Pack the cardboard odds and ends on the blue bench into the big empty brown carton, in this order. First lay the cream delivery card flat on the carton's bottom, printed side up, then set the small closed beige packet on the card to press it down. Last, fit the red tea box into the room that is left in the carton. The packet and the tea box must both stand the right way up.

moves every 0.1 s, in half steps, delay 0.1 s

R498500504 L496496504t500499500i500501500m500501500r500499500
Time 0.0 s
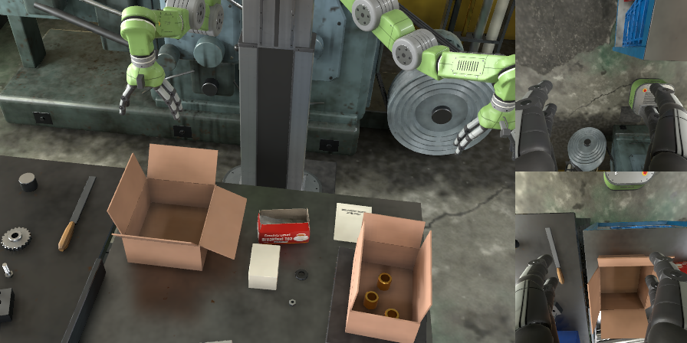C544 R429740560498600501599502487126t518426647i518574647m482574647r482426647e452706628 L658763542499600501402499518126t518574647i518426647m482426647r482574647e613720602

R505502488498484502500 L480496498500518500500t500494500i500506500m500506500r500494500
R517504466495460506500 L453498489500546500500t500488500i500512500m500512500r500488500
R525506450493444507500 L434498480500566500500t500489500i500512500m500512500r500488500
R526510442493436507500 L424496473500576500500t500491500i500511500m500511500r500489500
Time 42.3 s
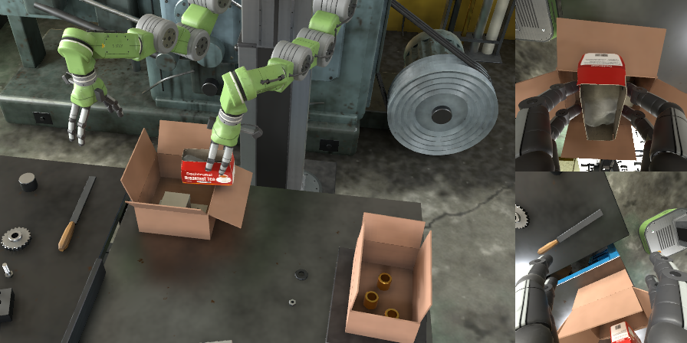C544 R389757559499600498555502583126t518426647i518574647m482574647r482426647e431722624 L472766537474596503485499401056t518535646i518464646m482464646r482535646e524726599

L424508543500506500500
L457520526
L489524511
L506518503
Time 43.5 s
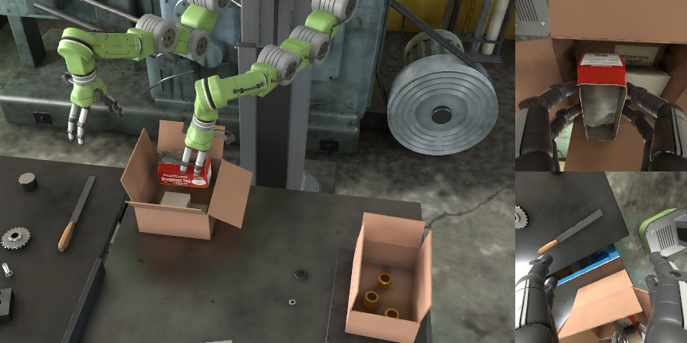C544 R389757559499600499555502583126t518426647i518574647m482574647r482426647e431722624 L460781542474596504483499402056t518535646i518464646m482464646r482535646e519735602

L506552503
L504540500
L504528502
L506522505
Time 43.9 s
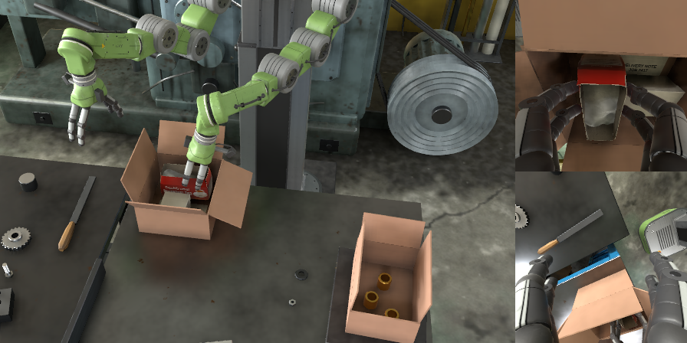C544 R389757559499600498555502583126t518426647i518574647m482574647r482426647e431722624 L461791542474596504483499402056t518535646i518464646m482464646r482535646e520741602

L506518503
L504518502t500494499i500509499m500509499r500491499
L502512502t500498500i500503500m500503500r500497500
L502504502t500501500i500499500m500499500r500501500
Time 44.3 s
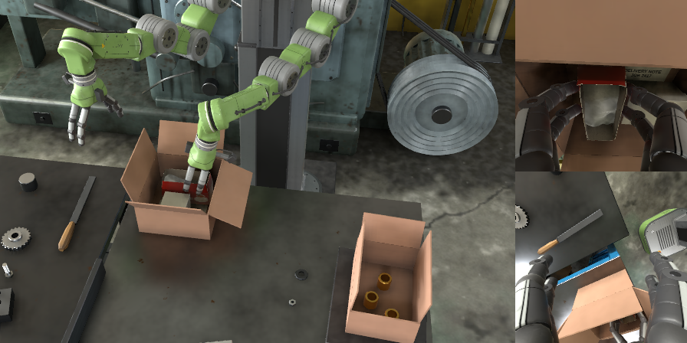C544 R389757559499600499555502583126t518426647i518574647m482574647r482426647e431722624 L461795542474596504483499401057t518535646i518463646m482463646r482536646e520743603

L502498502t500501500i500499500m500499500r500501500
L502496502t500502500i500499500m500499500r500502500
Lt500502500i500498500m500498500r500502500
Lt500506500i500495500m500495500r500506500
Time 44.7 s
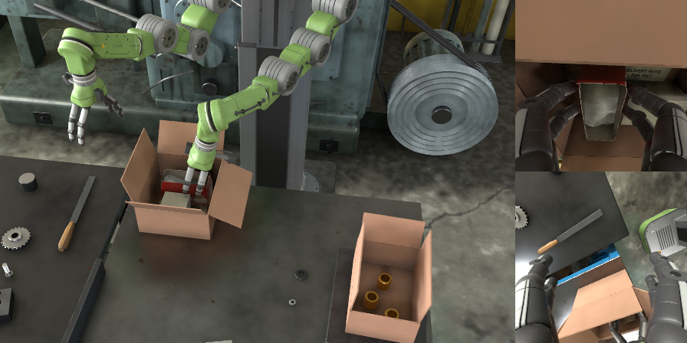C544 R389757559499600499555502583126t518426647i518574647m482574647r482426647e431722624 L460794542474596503483499402061t518538646i518461646m482461646r482538646e520743602

Lt500505500r500505500
Li500497500m500497500
R505500509498502500500 L504494504m500499500
R513514529491516493500 L504480502
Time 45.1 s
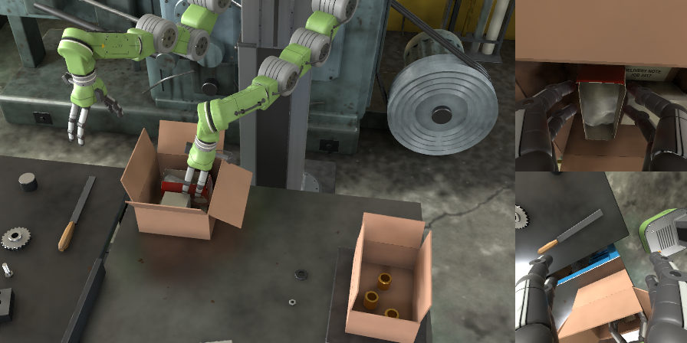C544 R389757560499600498556502583126t518426647i518574647m482574647r482426647e431722624 L460794542474596504483499401070t518543646i518457646m482457646r482542646e520743602

R523528552483530486500 L504464500
R532536567478538482500 L506440501
R537538574476542480500 L510422497t500502500i500498500m500498500r500502500
R542540568476542480500 L527416491t500508500i500493500m500493500r500508500
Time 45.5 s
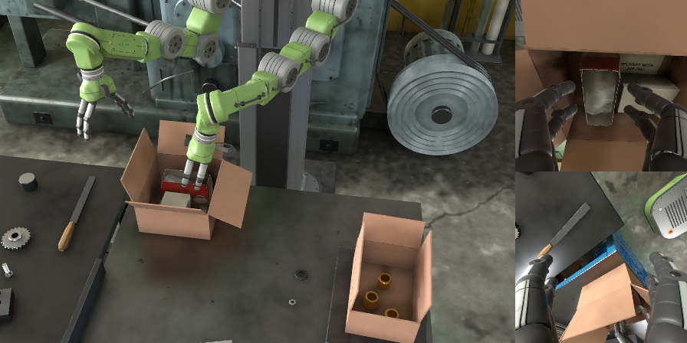C544 R394763571507598483574506567126t518426647i518574647m482574647r482426647e434733636 L461785541474596503483499402070t518543646i518457646m482457646r482542646e520739602

R545542559478542480500 L546422484t500513500i500487500m500487500r500513500
R552542549478538482500 L556438479t500516500i500484500m500484500r500517500
R558542540477532486500 L558454477t500517500i500482500m500482500r500518500
R563540534477530488500 L558466479t500515501i500482500m500482500r500518500
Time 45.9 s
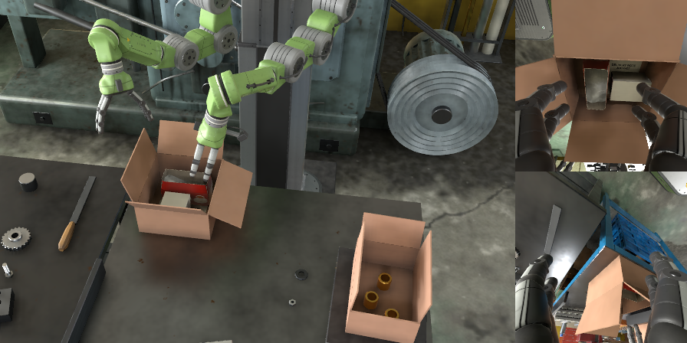C544 R405773585510591460592507539126t518426647i518574647m482574647r482426647e444762656 L472769536473596503483499401105t518561647i518440647m482440647r482560647e525728598

R568538525477528488500 L554472483t500511501i500486500m500486500r500514500
R575538517477526490500 L549476487t500506500
R583540510475526492500e568578567 L543480490t500504499
R594540505473526491500 L537482491
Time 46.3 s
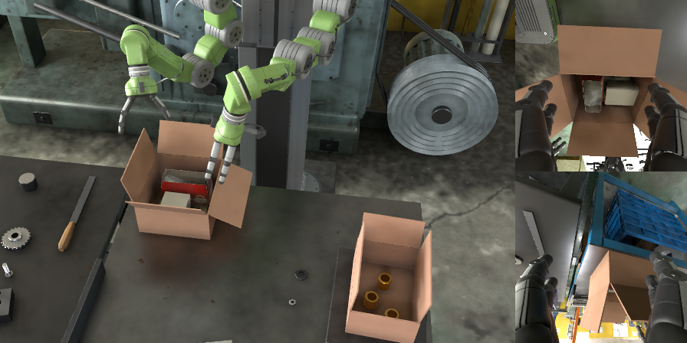C544 R420782589505581442598506517126t518426647i518574647m482574647r482426647e457784668 L482764532473596504483499402126t518572647i518426647m482426647r482574647e530725596

R600538500471526493500 L526486497
R603538496470526495500 L514492501
R596536485472524495500 L504498502
R579532471474520496500
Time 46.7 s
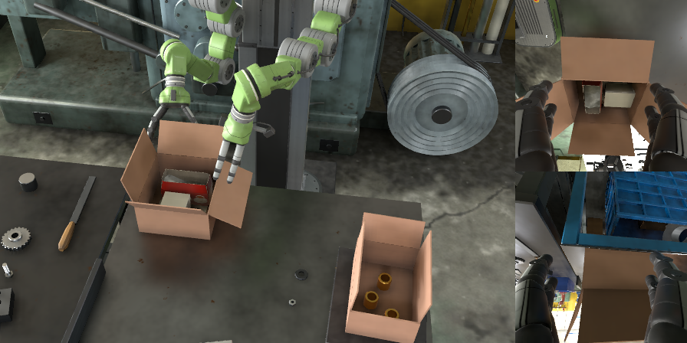C544 R439790588496569428600504498126t518426647i518574647m482574647r482426647e469793684 L486762532474596504483499402126t518574646i518426647m482426647r482574647e531724596

R559528455478516496500
R540520440486512499500
R526514438490508499500
R515508449494504499500
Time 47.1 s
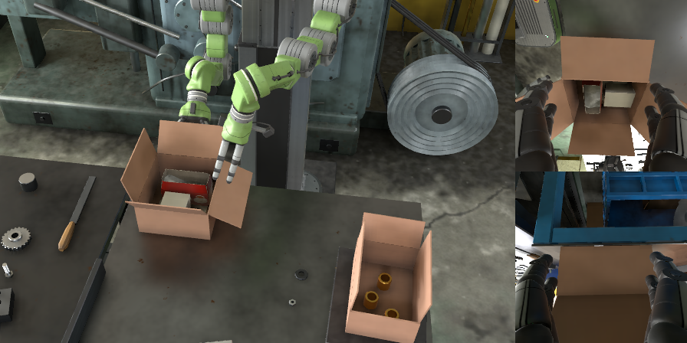C544 R451795576488559420599501486126t518426647i518574647m482574647r482426647e467797691 L485762531474596504483499402126t518574646i518426647m482426647r482574647e531723596

R507504469
R503500488498500502500
hold
hold
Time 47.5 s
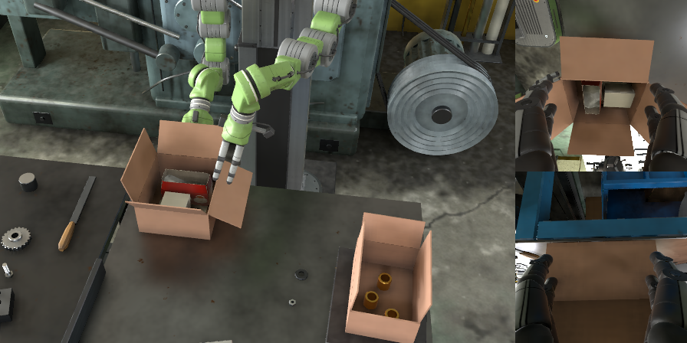C544 R452796571487557419599501485126t518426647i518574647m482574647r482426647e467797688 L485762531474596503483499402126t518574646i518426647m482426647r482574647e531724596

hold
hold
hold
R498500502 L500498502
